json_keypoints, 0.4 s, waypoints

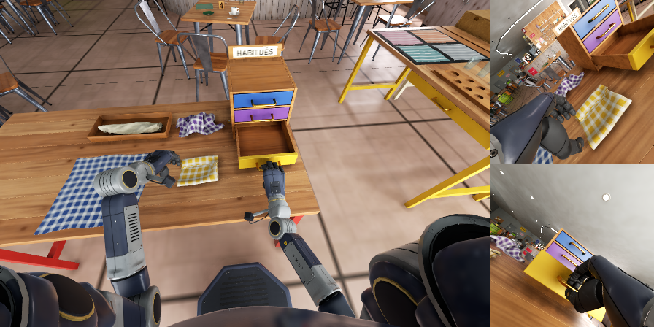R 495 -124 62, 85 0 -53, 53 1 85, 0, tips 16 41 122, 21 53 123, 4 55 123, -12 56 122, -27 55 109. L 491 214 111, 20 -6 -98, -95 25 -21, 44, tips 14 -17 124, 21 -76 125, 4 -77 125, -13 -77 122, -28 -79 110. Base. Head -6 54. Camera 106 -7 663, 58 -6 -81, -10 -100 0
{"right": {"points": [393.6, -124.1, 125.2, 490.1, -124.1, 53.1, 500.7, -123.9, 70.1], "thumb": [16.2, 40.5, 122.2], "index": [21.5, 53.5, 123.3], "middle": [4.5, 54.8, 123.4], "ring": [-12.4, 56.0, 121.8], "little": [-27.2, 55.3, 108.9]}, "left": {"points": [467.5, 221.0, 228.8, 461.2, 222.2, 104.8, 521.8, 206.2, 118.1], "thumb": [14.5, -17.4, 124.0], "index": [21.1, -76.4, 125.1], "middle": [3.9, -76.7, 125.2], "ring": [-13.0, -77.1, 121.9], "little": [-27.9, -78.8, 109.7]}, "base": [0.0, 0.0, 0.000], "head": [-0.098, 0.949]}

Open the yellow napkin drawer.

{"right": {"points": [392.7, -123.8, 127.9, 487.4, -123.2, 53.4, 500.0, -123.2, 73.0], "thumb": [15.9, 37.9, 122.8], "index": [21.4, 55.6, 123.4], "middle": [4.5, 56.8, 123.4], "ring": [-12.5, 58.1, 121.8], "little": [-27.0, 58.4, 109.5]}, "left": {"points": [465.5, 222.0, 228.8, 460.8, 222.6, 104.7, 521.3, 206.8, 118.9], "thumb": [14.7, -18.4, 124.0], "index": [21.0, -75.4, 125.1], "middle": [3.9, -76.3, 125.1], "ring": [-13.0, -75.9, 121.9], "little": [-27.9, -78.9, 109.7]}, "base": [-0.1, 0.3, 0.000]}
